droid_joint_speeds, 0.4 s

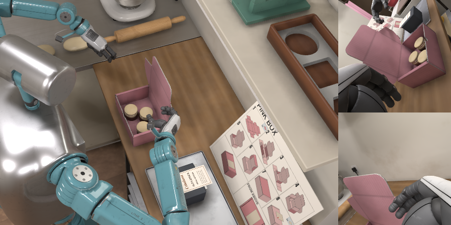R joints 69 68 -76 136 47 -28 111, 407 -82 1136, -5 90 -44, 99 0 -10, 42, tips 15 18 124, 21 76 125, 4 76 125. L joints 68 88 -73 123 107 -38 -50, 408 291 1061, 30 -6 -95, -35 92 -17, 36, tips 15 -21 124, 21 -72 125, 4 -72 125. Torso joints 381. Base. Camera -64 -740 2353, 35 44 -83, 83 -55 6

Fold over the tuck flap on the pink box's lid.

[-0.88, -0.01, 0.72, -0.20, -0.85, 0.54, 0.74, 0.56, 0.000, 0.000, 0.000, 0.000, 0.000, 0.000, 0.000, 0.000, 0.000, 0.00, 0.00, 0.00, 0.00, 0.00, 0.00, 0.00, 0.62, 0.000, 0.000, 0.000, 0.000, 0.000, 0.000, 0.000, 0.000, 0.000, 0.000, 0.000, 0.000, 0.000]
